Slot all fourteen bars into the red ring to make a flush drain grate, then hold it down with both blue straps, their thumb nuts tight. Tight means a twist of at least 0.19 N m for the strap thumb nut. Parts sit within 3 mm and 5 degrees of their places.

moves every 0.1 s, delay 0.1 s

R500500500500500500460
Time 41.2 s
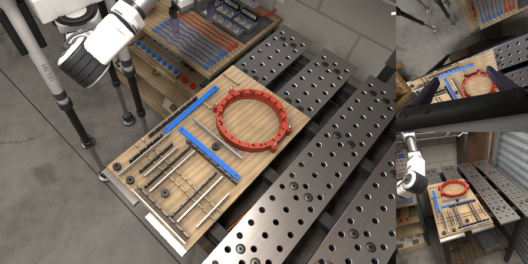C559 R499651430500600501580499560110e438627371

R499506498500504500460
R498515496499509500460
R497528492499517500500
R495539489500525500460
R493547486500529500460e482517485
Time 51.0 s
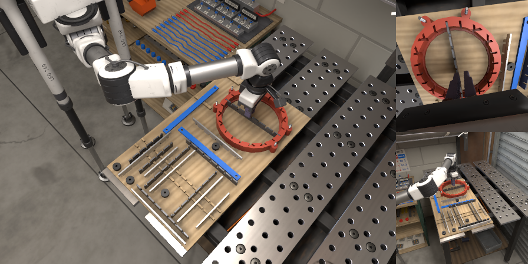C559 R540695386500600500446500416010e448641368

R451496478500473501500
R451500478501472501500
R451501478501472501500
R451501478500472501500
R451500478500472501500
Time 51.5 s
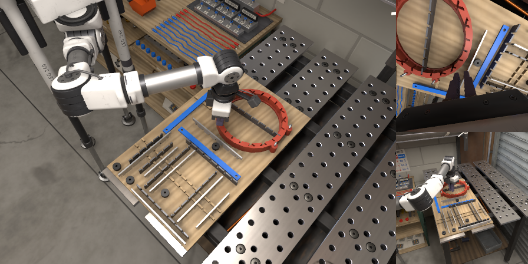C559 R515693375500600500493500400010e422643360

R451500478501473501500
R451500477501473500500
R450501477500472500500
R450502478500472501500
R452504479500473501500
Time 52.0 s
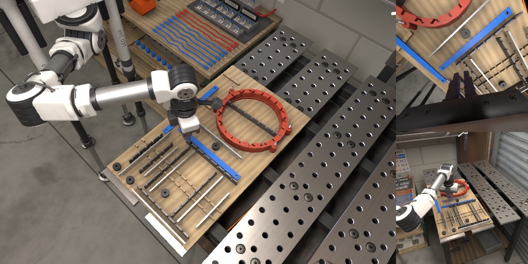C559 R489693363501600500542499409010e396649358

R457511481500474501500e459511507
R464519484500477501500e464506509
R478522490501486501500e477505506
R492520496e491507501
R499513499
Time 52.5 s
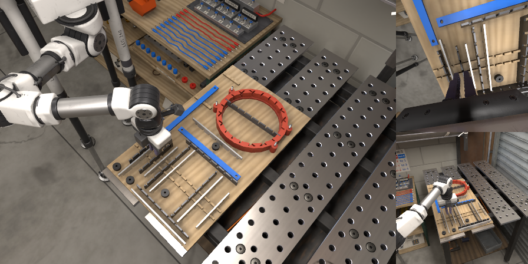C559 R471701354500600500572500430010e381654361

hold
hold
hold
hold
R501504500
R501508499
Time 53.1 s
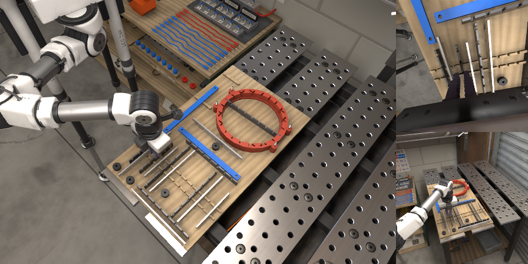C559 R472704354500600500572500430010e381655360

R501511499
R501511500
R500509500
R500506500
R500503500
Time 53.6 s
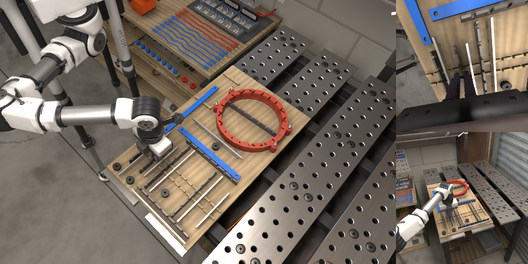C559 R472709354500600500572500430010e381657360

hold
hold
R500500500499500500489
hold
R500500500500500500500
hold
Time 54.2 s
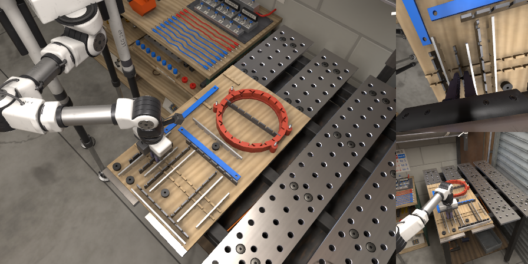C559 R472709354500600500572500430006e381657360

hold
hold
hold
hold
R500489500
R501476500
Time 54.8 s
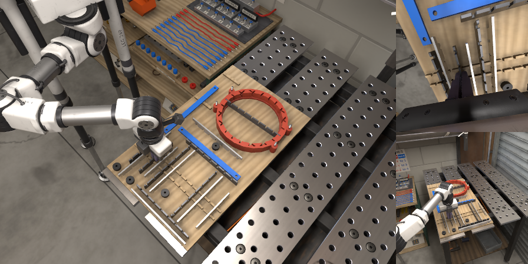C559 R472709354500600500572500430003e381656360

R506463502500504500500
R515457505500510500500
R528465509500520500500
R540480512500528500500
R547492514500532500500
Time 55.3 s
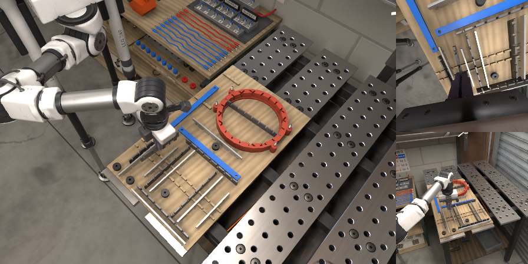C559 R480691357500600500556500417003e393645360

R549497515499533499500
R549499515499534499500
R548500515500534499500e548497500
R549500515500534499500e549507499
R549501515499534500500
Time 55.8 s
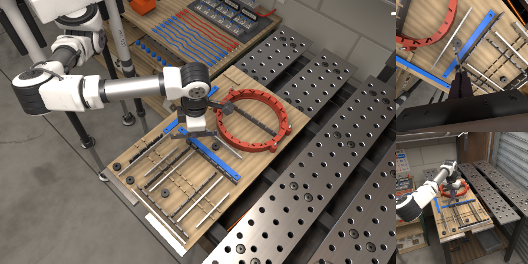C559 R506690365500600500498500400003e418641360

R549501515499534500500
R547503515499533499500
R543511514500531499500
R536519511500528499500
R522522506500518499500
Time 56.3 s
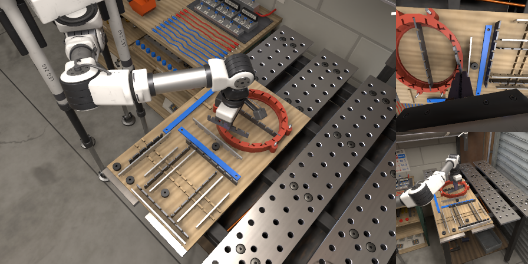C559 R530693373499600500443500418003e441641365

R509520503
R501512500
hold
hold
hold
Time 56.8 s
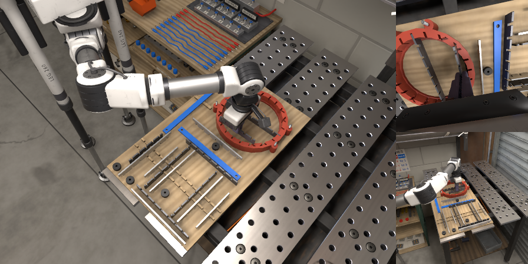C559 R534700374500600500435500424003e443643365

R500500500
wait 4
R500501500500501500500
R501502499
R501505499
R500508500
R500510500
